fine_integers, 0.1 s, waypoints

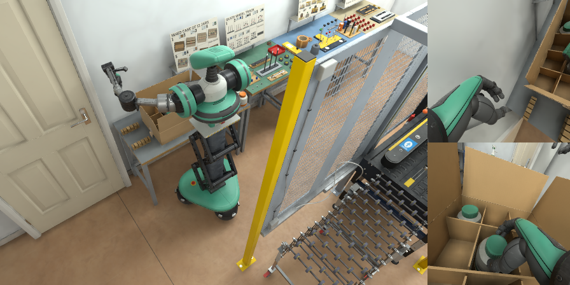R 395 115 119, -32 22 -92, 26 95 14, 60, tips 16 8 124, 24 84 125, 6 84 125, -10 41 59, -22 40 53. L 560 391 383, -22 13 -97, -84 48 26, 17, tips 15 -31 124, 24 -62 125, 6 -63 125, -10 -40 66, -21 -39 59. Base. Camera -1116 808 1765, 51 -37 -78, -58 -81 1
39532,11508,11909,-3318,-27584,-2671,6017,1565,846,12440,2395,8360,12544,627,8367,12536,-974,4129,5854,-2167,4037,5260,55967,39125,38260,14965,-25897,-3412,1676,1515,-3076,12392,2378,-6235,12516,618,-6270,12477,-971,-4001,6602,-2150,-3927,5940,0,0,0

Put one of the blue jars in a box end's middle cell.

39579,11562,12013,-3312,-27585,-2674,6040,1480,863,12440,2392,8466,12541,623,8503,12535,-980,4051,6335,-2167,3937,5560,55947,39133,38289,14938,-25928,-3430,1716,1515,-3073,12443,2378,-6227,12544,677,-6256,12475,-975,-4022,6584,-2089,-3955,5855,6,-25,1
